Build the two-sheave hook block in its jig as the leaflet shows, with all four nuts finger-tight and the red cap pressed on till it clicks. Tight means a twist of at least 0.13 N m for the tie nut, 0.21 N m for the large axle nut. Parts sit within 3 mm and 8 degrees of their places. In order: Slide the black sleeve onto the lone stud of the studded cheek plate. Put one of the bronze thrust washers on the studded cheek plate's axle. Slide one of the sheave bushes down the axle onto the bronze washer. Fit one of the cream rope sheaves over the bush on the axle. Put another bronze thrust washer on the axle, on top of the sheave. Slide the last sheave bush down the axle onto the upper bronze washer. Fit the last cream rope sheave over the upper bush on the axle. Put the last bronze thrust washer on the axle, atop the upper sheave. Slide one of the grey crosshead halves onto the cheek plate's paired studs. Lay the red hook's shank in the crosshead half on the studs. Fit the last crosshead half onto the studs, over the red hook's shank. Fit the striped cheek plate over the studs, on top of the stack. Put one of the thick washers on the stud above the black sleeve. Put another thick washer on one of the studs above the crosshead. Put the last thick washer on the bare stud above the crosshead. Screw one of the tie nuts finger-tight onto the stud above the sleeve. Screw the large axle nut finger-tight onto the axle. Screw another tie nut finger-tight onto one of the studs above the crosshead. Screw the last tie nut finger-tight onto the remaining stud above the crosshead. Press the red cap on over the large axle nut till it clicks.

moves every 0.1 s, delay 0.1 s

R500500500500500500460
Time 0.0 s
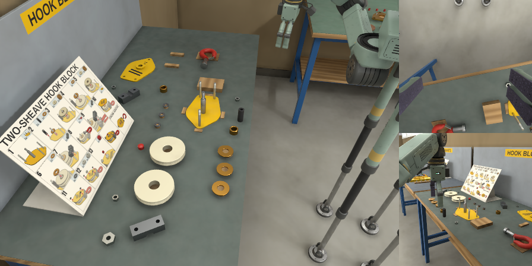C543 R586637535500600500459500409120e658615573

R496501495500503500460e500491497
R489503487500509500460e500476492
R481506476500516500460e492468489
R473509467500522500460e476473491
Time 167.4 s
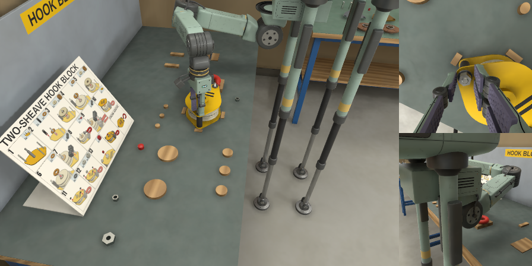C543 R501668468500600500454500589027e487619557

R500501500500446500500e497514497
R500500500500447500500e499505499
R500500500500447501500e501496501
R500500500500448501500
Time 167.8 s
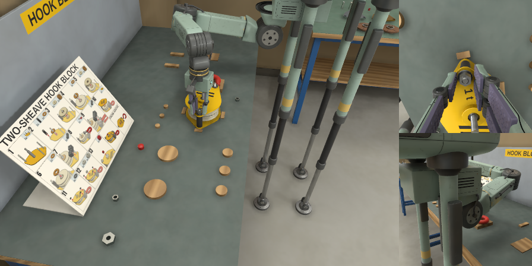C543 R501668468500600499404500529027e486623556

R500500500500447500500
R500500500500446500500e500498502
R500500500500446500500
R500500500500447500500
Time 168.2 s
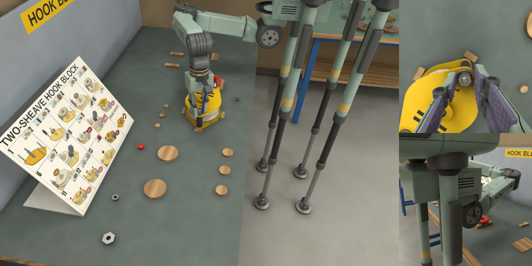C543 R501668468500600499412499453027e486623556

R500501500500446500500e500502498
R500500500501447500500e502491501
R500499500500447500500
R500500500500447500500
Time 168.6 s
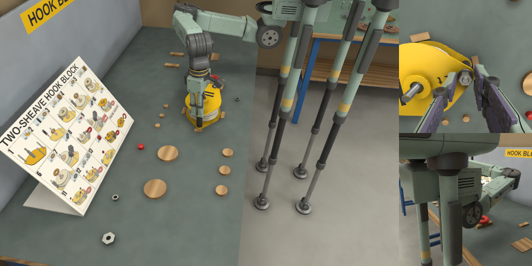C543 R501668468500600500471500404027e487622556

R500501500500447500500e500500500
R500500500500446500500e501494501
R500499500500447500500
R500500500500446500500
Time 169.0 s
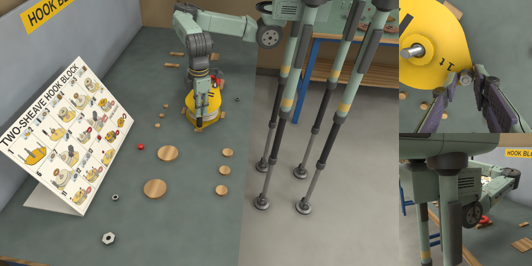C543 R501668468501600500547500412027e487622556

R500501500500449500484e501496500
R500500500500459500500
R500499501500471501500e501495500
R500500500500485500500
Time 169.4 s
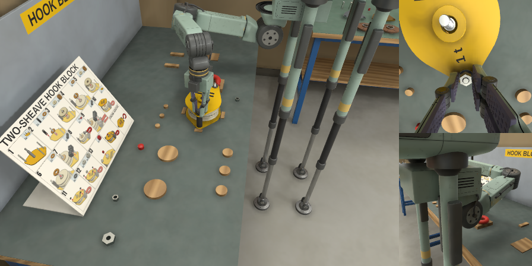C543 R501668468501600500592500460018e487622556

hold
hold
R500500500500500500493
hold
R500500500500500500504
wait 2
R500500500500512500490
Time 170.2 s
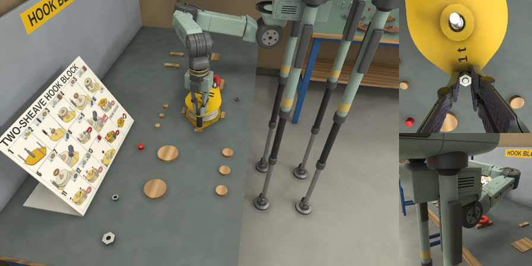C543 R501668468501600500595500468016e487622556

R500500500500526500500
R500500500500539500500
R500500500500550500500
R500500500500555500500
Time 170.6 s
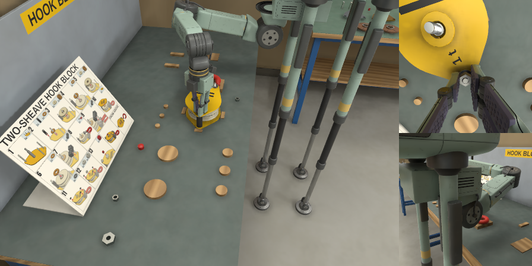C543 R501668468501600500572500430016e487619556

R500500500500555500500
R499500500500556500500
R499500500500557500500
R499500500500556500500
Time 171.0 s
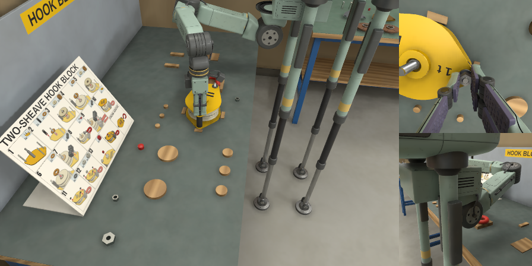C543 R501668468501600500498500400016e489614557

R499500500500556500500e501498500
R499500500500556500500
R499500500500556500500e500500499
R500500500501557500500e500501499
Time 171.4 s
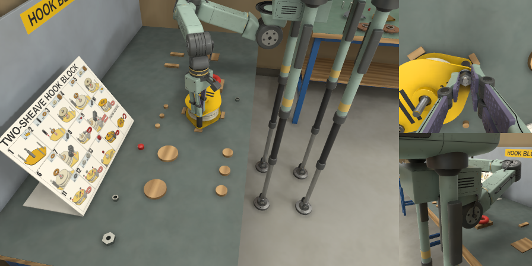C543 R501668468501600499426500433016e490611558

R499500500501557500500
R499500500500556500500e500500499
R499500500500556500500e499502500
R499500500500557500500e499503499
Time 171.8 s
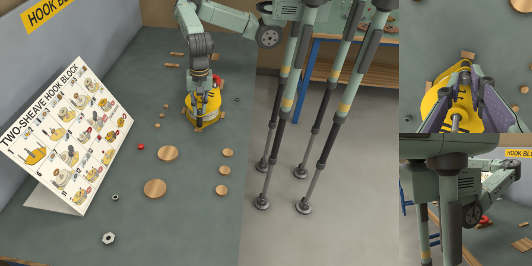C543 R501668468500600499400500508016e490610558

R500500500500557500500e499503499
R500500500500556500500
R500500500500555500500e500500499
R500500500500550500500e499503499
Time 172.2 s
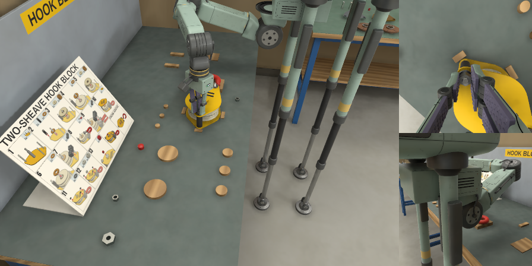C543 R501668468500600500438500579016e490610558

R500500500500545500500
R500500500500532500500
R500500500500521500500
R500500500500516500500e498505499
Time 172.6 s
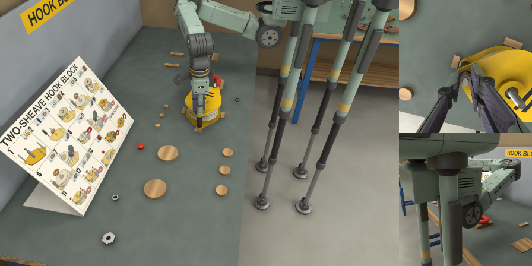C543 R501668468500600500490500599016e490609558

R500500500500515500500e496512498
R500500500500514500500
R500500500500513500500
R500500500500509500500
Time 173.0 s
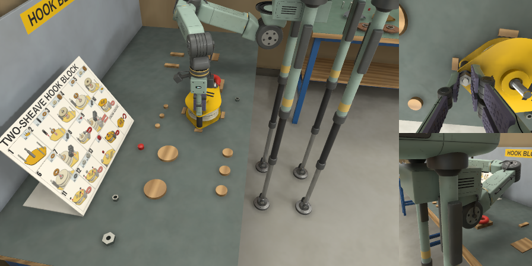C543 R501668468499600500511500599016e489612557

hold
hold
R500500500500501500515
R500500500500501500512
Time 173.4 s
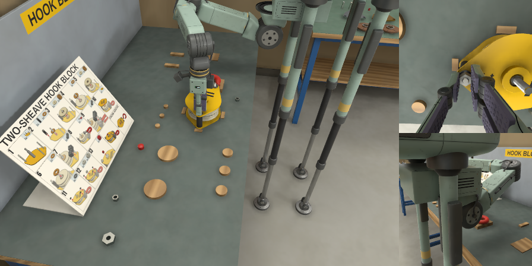C543 R501668468499600500516500599016e490611558

hold
hold
hold
hold
R499489500
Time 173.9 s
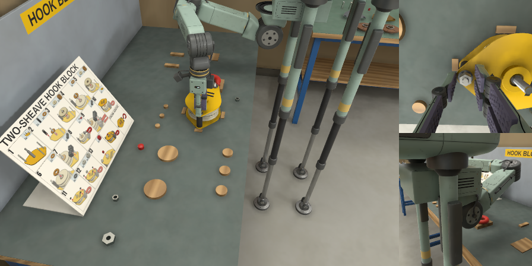C543 R501668468499600500517500599028e490611558

R496478501500499500521
R483474506500496500500
R468480512501493500500e499501510
R460486514500492500500
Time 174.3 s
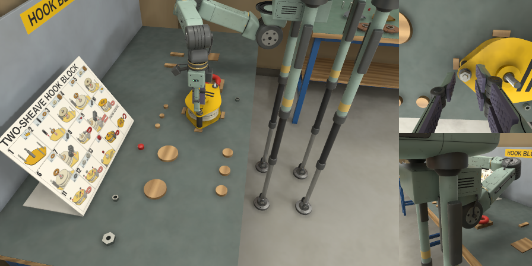C543 R500662468499600500515500599031e491608559

R462492513500492500500
R469495511500493500500
R479497508500495500500
R489498504
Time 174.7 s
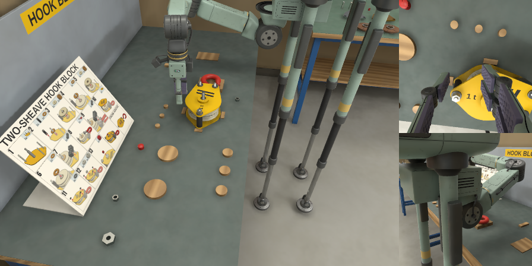C543 R483657474500600500503500600050e490610563

hold
hold
hold
hold
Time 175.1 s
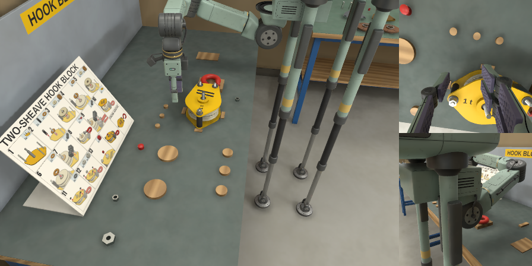C543 R480656475500600500501500600050e490610564

B499502500
B498504500
B497508500
B496511500
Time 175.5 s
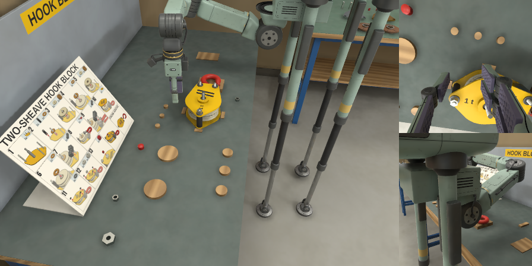C543 R480656474500600500501500600050e490610563

B495515500
B494517500
B493521499
B492524499
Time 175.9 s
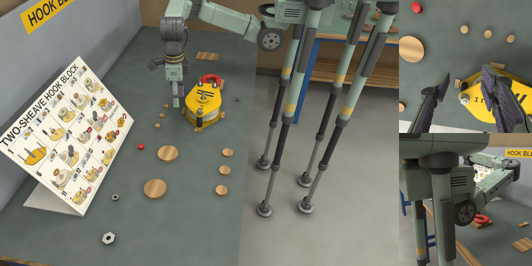C543 R481656467500600500501500600050e491610557

B491527500
B490529500
B489531500
B488534499
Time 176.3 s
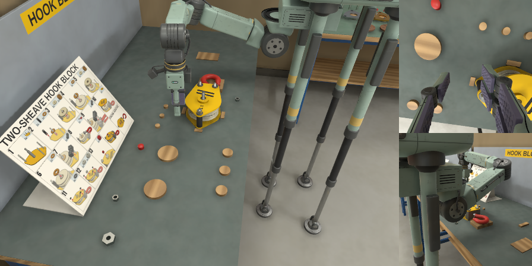C543 R483656455500600500501500600050e493610546

B487536499
B486538499
B486540500
B485542500
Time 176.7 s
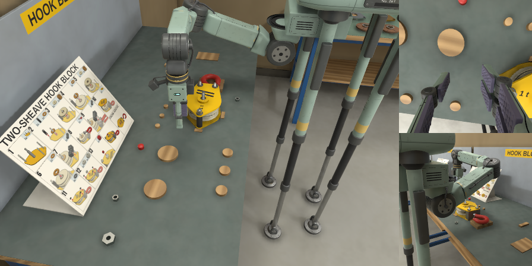C543 R486656440500600500501500600050e495610530

B485542500
B484544499
B484545499
B484546499
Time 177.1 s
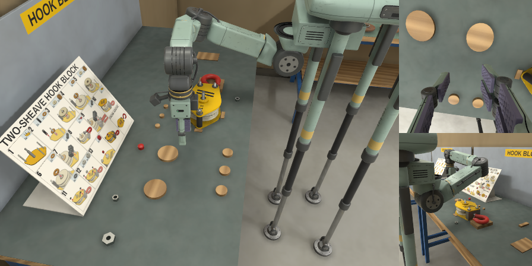C543 R489656421500600500502500600050e498610512

B484545500
B484546499
B484547499
B484547499
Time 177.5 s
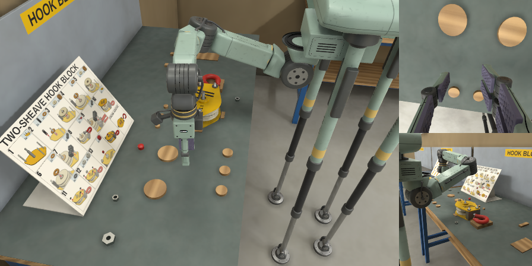C543 R492656400500600500502500600050e502610491

B484546500
B484545500
B484544499
B485543499
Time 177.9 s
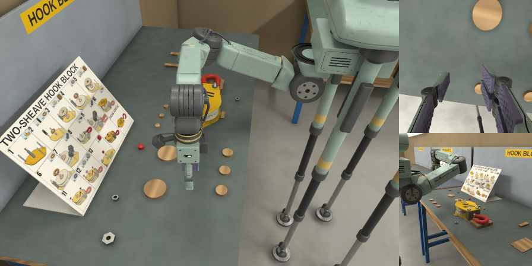C543 R494656382500600500502500600050e505610471

B485541499
B486540500
B487537500
B487536500
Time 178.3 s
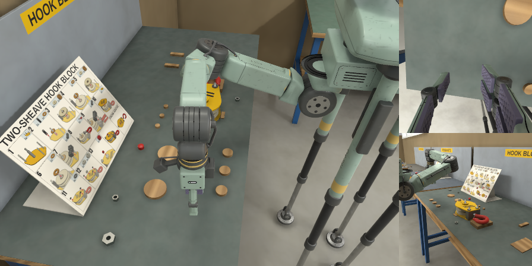C543 R497656362500600500502500600050e508610453

B488534499
B489531499
B490529499
B491527500
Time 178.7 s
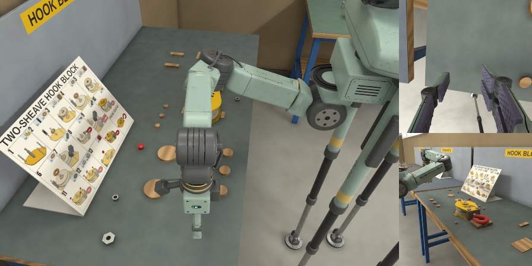C543 R499656348500600500502500600050e510610438

B492524500
B492521500
B493518500
R500500500 B495514500
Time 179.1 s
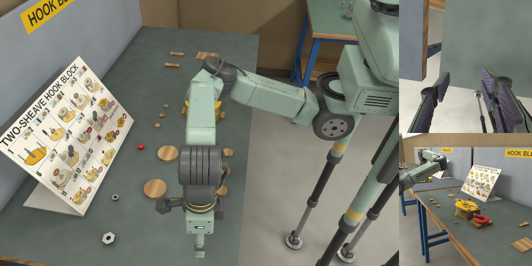C543 R501656337500600500502500600050e512610427

B496511500
B497508499
B498505500
hold
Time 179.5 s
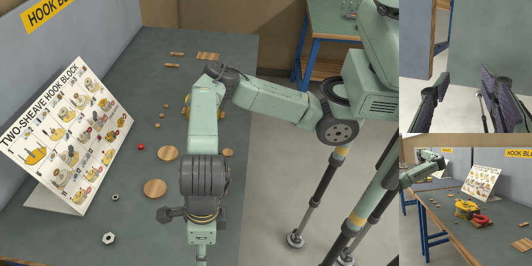C543 R502656333500600500503500600050e512610422

hold
hold
R491502503500498500500
R481505507500496500500
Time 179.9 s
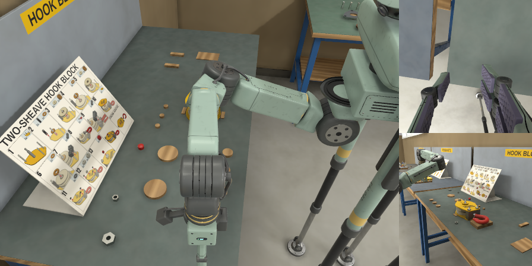C543 R502656333500600500502500600050e513610421

R470509511500493500500
R462511514500491500500
R457513516500490500500
R455513517500490500500
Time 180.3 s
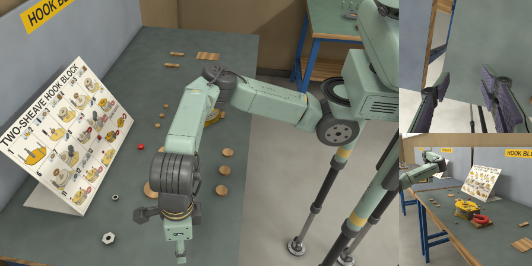C543 R488660337500600500491500600050e511614423

R454513517500490500500
R454513517500490501500
R455513516500490501500
R454513517500489501500
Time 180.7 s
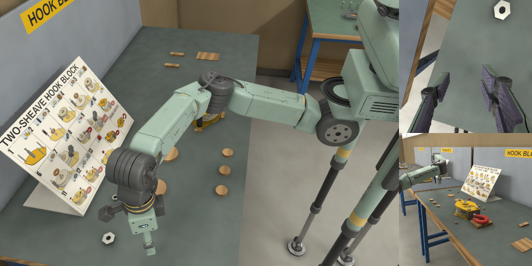C543 R468666345501600500476500597050e510618424

R453513517500489501500
R454513516500490501500
R459514514500491501500
R464515513500492501500
